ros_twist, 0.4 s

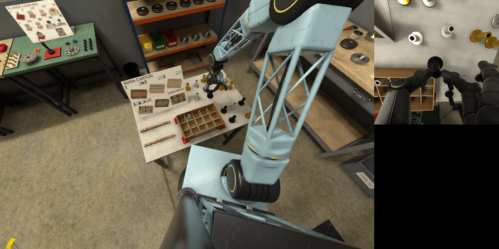R 649 174 155, 4 -5 -100, 56 -82 6, 19, tips 0 -23 175, 30 103 172, 0 19 177, -30 102 172. Base. Head 13 65. Camera 0 216 886, 42 9 -90, 22 -98 0

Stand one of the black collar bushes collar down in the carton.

twist: {linear: {x: -0.156, y: 0.070, z: 0.022}, angular: {x: 0.00, y: 0.00, z: 0.00}}
gripper: {position: 0.004}
thumb: {thumb_x: 0.000, thumb_y: 0.000, thumb_z: 0.000}
index: {index_x: 0.000, index_y: -0.013, index_z: 0.006}
middle: {middle_x: 0.000, middle_y: 0.000, middle_z: 0.000}
ring: {ring_x: 0.000, ring_y: -0.012, ring_z: 0.007}
cmd_vel: {linear: {x: 0.000, y: 0.000}, angular: {z: 0.000}}
head: {pan: 0.00, tilt: 0.00}
